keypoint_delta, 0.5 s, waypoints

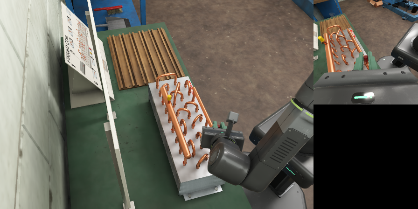R 198 692 469, 13 54 83, 99 0 -16, 12. Base. Camera 926, 1 78 62, 100 -1 0

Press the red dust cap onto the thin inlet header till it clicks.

R499493500483501502518500497 B500501500
